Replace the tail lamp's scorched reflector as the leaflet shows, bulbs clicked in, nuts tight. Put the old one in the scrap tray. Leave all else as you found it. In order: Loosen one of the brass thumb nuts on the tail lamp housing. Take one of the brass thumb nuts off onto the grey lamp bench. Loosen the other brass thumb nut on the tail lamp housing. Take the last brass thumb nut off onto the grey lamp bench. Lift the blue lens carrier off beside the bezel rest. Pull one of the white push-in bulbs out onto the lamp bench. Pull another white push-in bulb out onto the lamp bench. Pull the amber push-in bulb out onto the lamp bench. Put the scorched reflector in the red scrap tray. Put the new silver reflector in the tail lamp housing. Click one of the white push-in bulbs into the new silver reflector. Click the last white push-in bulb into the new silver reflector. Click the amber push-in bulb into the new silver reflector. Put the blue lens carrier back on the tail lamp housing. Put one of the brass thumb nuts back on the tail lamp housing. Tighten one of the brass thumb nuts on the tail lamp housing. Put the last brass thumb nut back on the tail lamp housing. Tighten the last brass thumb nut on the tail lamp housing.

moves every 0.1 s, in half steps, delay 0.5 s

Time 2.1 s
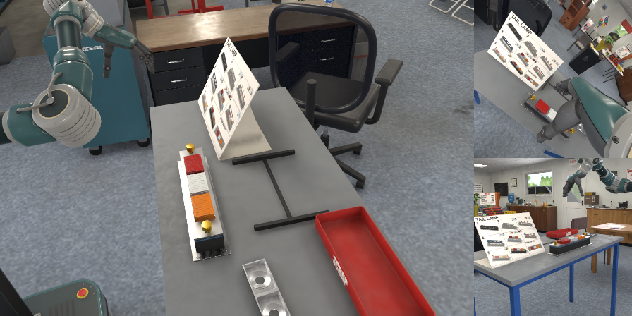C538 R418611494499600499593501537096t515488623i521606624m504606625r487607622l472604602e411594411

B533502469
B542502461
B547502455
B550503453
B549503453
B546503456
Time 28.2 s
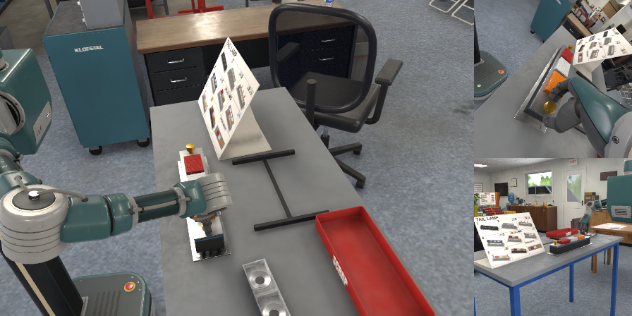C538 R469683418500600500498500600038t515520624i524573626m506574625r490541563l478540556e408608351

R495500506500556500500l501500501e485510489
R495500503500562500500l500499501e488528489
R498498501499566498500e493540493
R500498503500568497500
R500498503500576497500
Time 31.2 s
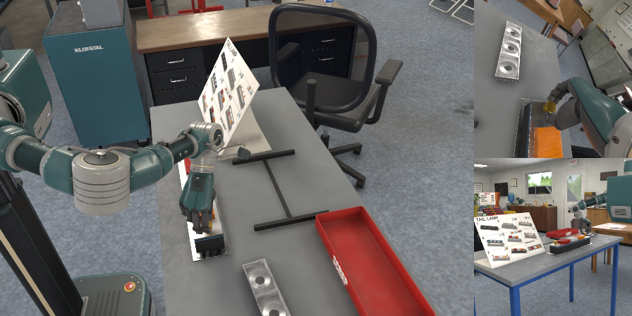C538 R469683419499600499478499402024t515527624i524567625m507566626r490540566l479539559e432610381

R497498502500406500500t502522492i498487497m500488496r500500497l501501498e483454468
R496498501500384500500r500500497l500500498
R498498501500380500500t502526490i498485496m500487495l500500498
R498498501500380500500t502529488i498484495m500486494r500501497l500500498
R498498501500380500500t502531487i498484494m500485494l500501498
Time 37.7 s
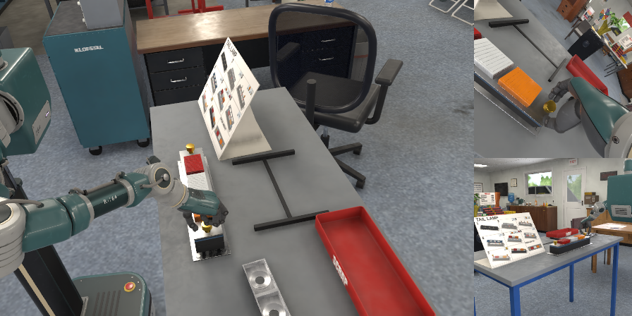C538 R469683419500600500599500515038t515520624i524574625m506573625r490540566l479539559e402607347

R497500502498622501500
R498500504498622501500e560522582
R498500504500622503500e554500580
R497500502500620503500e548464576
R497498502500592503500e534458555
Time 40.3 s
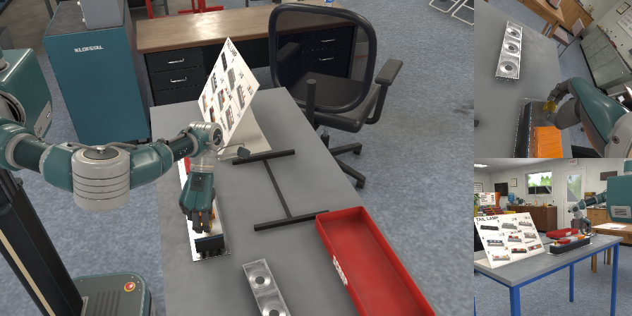C538 R469683420500600500484500401019t515531624i524565625m506565624r490540561l479539555e432608380

R498498501499378498500t504531486r499501499l500501499
R498498501500378500500
R498498501500382500500e411510418
R500500500500388500500r500501499l500501499
R498500501500398500500
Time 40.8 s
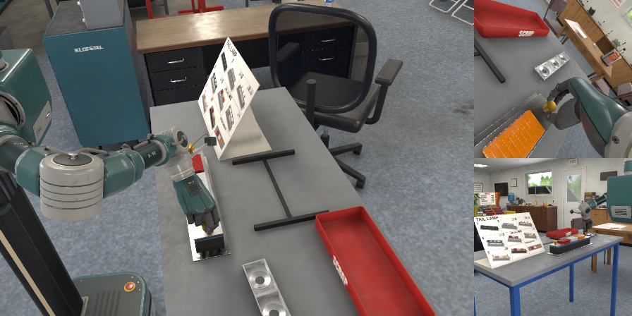C538 R469683419500600500580500440019t515531624i524565625m506565624r490541557l479540552e422601366

R498500501500416500500
R498500501500432500500e478480486
R497500502501438502500
R497500502501440502500
R498500501500444500500e500496500
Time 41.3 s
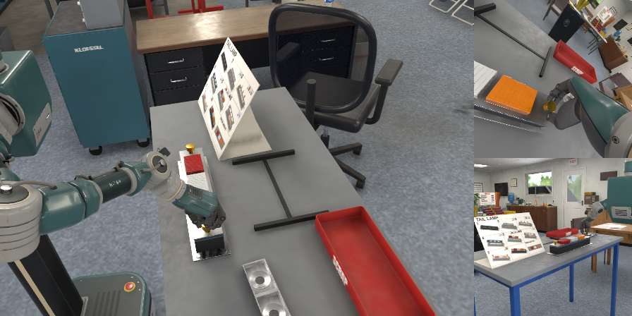C538 R469683419500600499595501531019t515531624i524565625m506565624r490542556l478542551e404601349

R497500502500446500500e500522497
R497500502500448500500e498542494
R497500502500446500500
R497502502500436500500
R498500504498422501500
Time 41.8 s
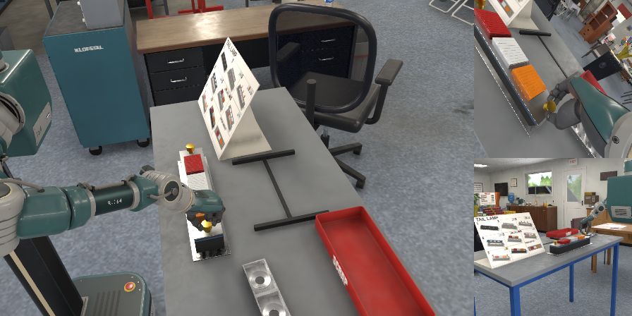C538 R469682419500600500568500574019t515531624i524565625m506565624r490542556l478542551e402597348

R498500504500410500500
R498500504500396500500
R498500504500386500500e574516563
R496500505498380501500
R496500505498378501500
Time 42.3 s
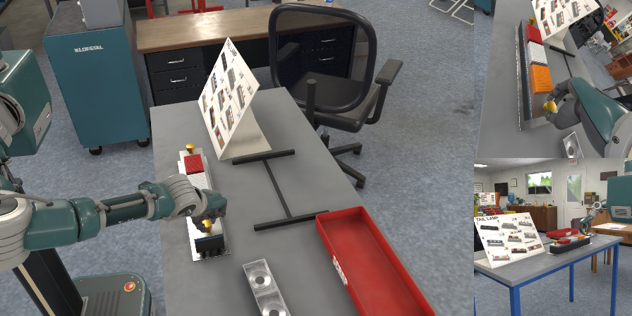C538 R470682418500600500519500598019t515531624i524565625m506565624r490542556l478542551e405605349

R496500505498376501500e574510592
R496500505498376501500
R496500505497378500500e555494586
R495500503497378500500
R495500503496378498500t503532486i497484494m500487495r500501500e533484560
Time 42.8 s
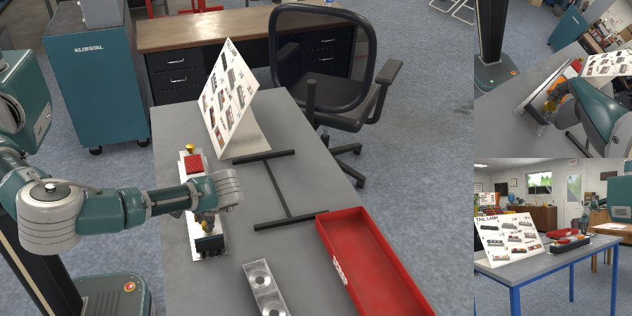C538 R470682419500600502429499570019t516531624i524565625m506564624r490542556l478542551e421610364

R495500503497384500500
R497500502497424500500
R498500501497466500500
R498500501
hold
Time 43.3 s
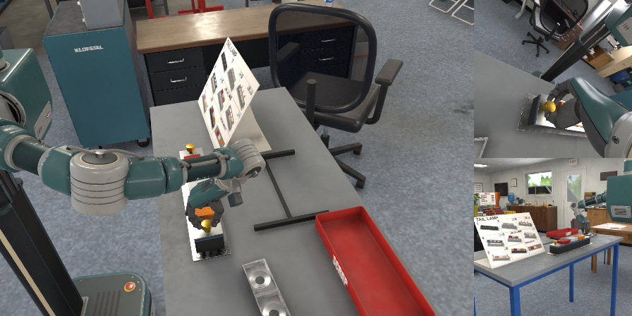C538 R470682419500600502401500484019t517531624i524565625m506564624r490543556l478542551e433608382

hold
Rt500517495i498491498m500494498
R498498501499508498500t500499500i500499500m500499500
R496498501499546498500i500501500m500501500
R496500501500590500500t500499500i500501500m500502500
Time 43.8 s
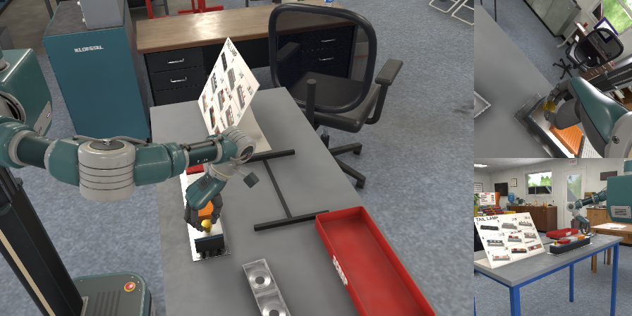C538 R470682420499600501413499451019t518531624i524565625m506564625r490543556l478542551e434607385

R497500500500616500500t500499500i500502500m500502500
R498500497500622500500t501499500i500503500m500503500e472508446
R498498497500622497500t500493500i500507500m500507500r500498504l500499503
R496496498500622497500t499492500i500505500r500499503e449498421
R496496501502622499500t499494500r500498507l501498506e439498416
R496498501502622499500t499498500i499500500r500500504l500499503
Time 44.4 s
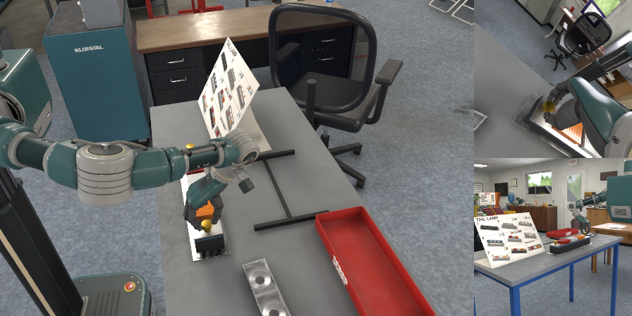C538 R470683420499600500400499499025t516527624i524567625m506566625r490543556l478542551e432610380

R497498500502622499500r500500504l500500503e423490418
R497498500502620499500t499501500r500500502l500500502
R497496502502610499500r500500502
R497498502500600497500
R498498504500588497500r500500502l501500501e459462473
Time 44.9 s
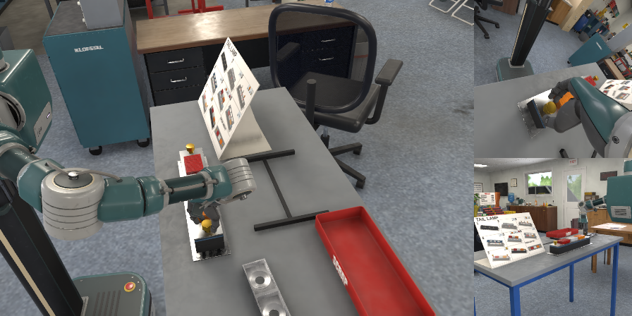C538 R469683419500600500449500586039t516519624i524573625m506573625r490541562l478540556e419609361

R498498504500574497500r500499501
R498496504500564497500r500499501
R495500503500560500500l500499501e488488494
R495498503500558500500e486510490
R497498502500562500500e484532487
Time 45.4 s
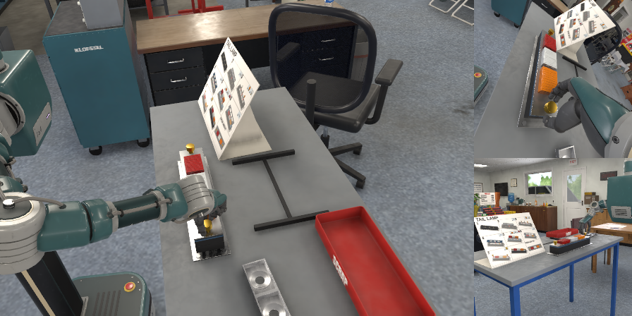C538 R469683418500600500537501593038t515520624i523573625m506573625r490541565l478540558e404605348

R498498501499566498500
R500498503500568497500
R501498504500576497500
R500498503500590497500
R501498504499604498500
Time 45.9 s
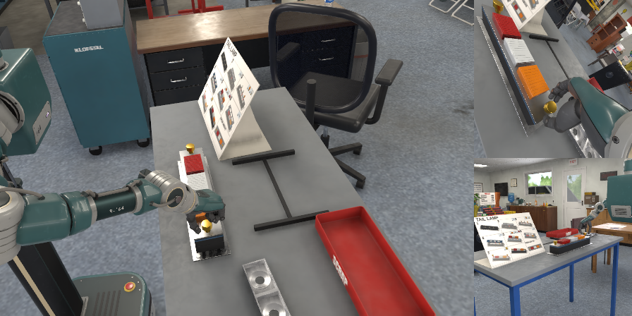C538 R469683419499600500579501562038t515520624i523573625m506573625r490540566l479539559e400603346

R501498504500614500500
R499500506500618500500e584516575
R498500504500622500500
R498500504498622501500e575516582
R497502502498622501500
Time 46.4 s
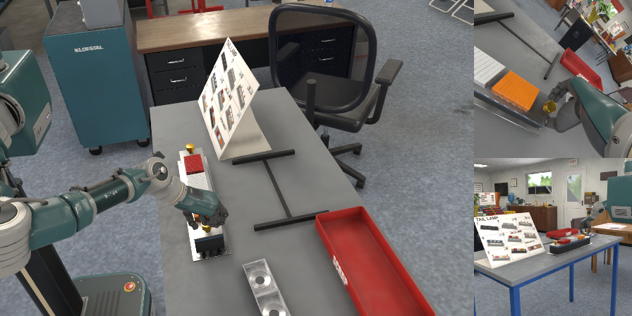C538 R469682419500600500600500496038t515520624i523573625m506573625r490540566l479539559e406608350

R498498501498622501500e556510580
R497500502500622503500e549476573
R498498504500608503500e540454564
R500496503500566503500
R498494501500526503500
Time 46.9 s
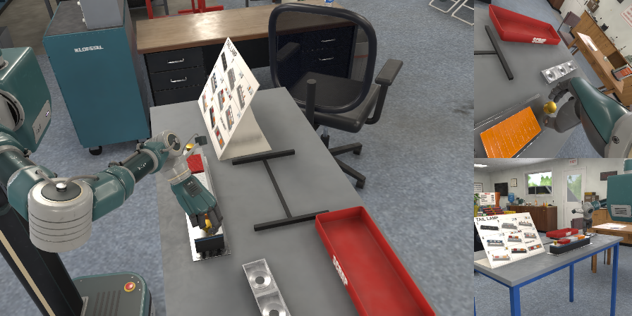C538 R469683419500600501557500418038t515520624i523573625m506573625r490540566l479539559e425613369

hold
R497498502500500500500t500504500i500496500m500497500
Rt500509500i500490500m500491500
Rt500505500i500498500m500498500
R498500501t500499500i500499500
